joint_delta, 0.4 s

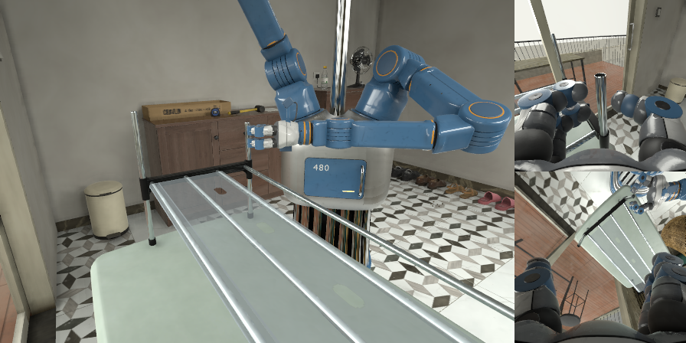R joints 8 20 11 51 -25 108 -96, 458 -337 1323, 0 0 -100, 0 100 0, 115, tips 0 -72 116, 15 70 117, -15 70 117. L joints 37 100 57 124 -30 -15 4, 355 -213 988, 18 -98 0, -98 -18 0, 24, tips 0 24 108, 15 -23 110, -15 -22 109. Torso joints 206. Camera 1096 -23 1141, -92 -22 -32, -23 97 -2

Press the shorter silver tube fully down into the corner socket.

Ri500500500 L458418539540568460528501t500499499i500500500m500500500
